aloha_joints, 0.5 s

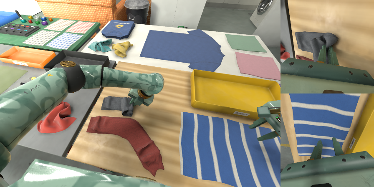R joints 73 82 -79 124 111 -99 -35, 353 -375 981, 0 0 -100, 95 31 0, 33. L joints 77 10 -101 79 104 -121 108, 468 110 874, 6 46 -89, -11 -88 -46, 9. Torso joints 375. Base. Head 10 52. Camera 127 12 1405, 61 11 -79, 17 -99 0
[1.337, 0.177, -1.761, 1.377, 1.821, -2.120, 1.893, 0.09, 1.271, 1.424, -1.379, 2.162, 1.943, -1.730, -0.612, 0.30, 0.375, 0.000, 0.000, 0.000, 0.173, 0.907]

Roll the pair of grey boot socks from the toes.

[1.339, 0.205, -1.745, 1.405, 1.817, -2.104, 1.877, 0.04, 1.271, 1.424, -1.379, 2.163, 1.943, -1.732, -0.610, 0.30, 0.375, 0.000, 0.000, 0.000, 0.173, 0.907]
